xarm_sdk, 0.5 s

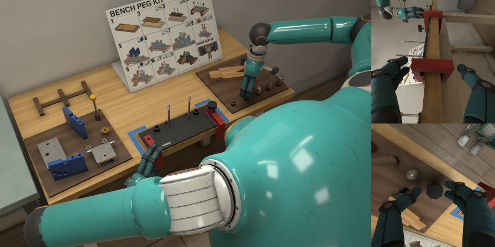R 451 -286 57, 0 -1 -100, -55 83 -1, 46, tips 0 -33 146, 12 31 147, -12 31 147. L 397 125 -14, 52 -86 0, 1 0 -100, 98, tips 0 58 146, 12 -57 147, -12 -57 147. Base. Camera -203 425 934, 54 -37 -75, -53 -85 3
right.set_servo_cartesian([451.0, -286.4, 57.2, -179.6, -0.2, -146.6])
right.set_gripper_position(313)
right.move_thumb(0.0, -32.5, 145.5)
right.move_index(11.5, 31.0, 146.8)
right.move_middle(-11.5, 31.0, 146.8)
left.set_servo_cartesian([396.7, 124.6, -13.6, -89.8, 0.5, -148.8])
left.set_gripper_position(661)
left.move_thumb(0.0, 58.2, 145.7)
left.move_index(11.5, -57.1, 146.5)
left.move_middle(-11.5, -56.8, 147.1)
base.move(0.0, 0.0, 0.0)

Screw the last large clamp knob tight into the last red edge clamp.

right.set_servo_cartesian([450.7, -286.1, 57.4, -179.6, -0.2, -146.6])
right.set_gripper_position(218)
right.move_thumb(0.0, -24.8, 145.5)
right.move_index(11.5, 22.0, 146.8)
right.move_middle(-11.5, 23.5, 146.8)
left.set_servo_cartesian([396.8, 124.3, -13.1, -89.8, 0.5, -148.8])
left.set_gripper_position(586)
left.move_thumb(0.0, 52.7, 145.6)
left.move_index(11.5, -49.4, 146.5)
left.move_middle(-11.5, -51.0, 147.1)
base.move(0.0, 0.1, 0.0)
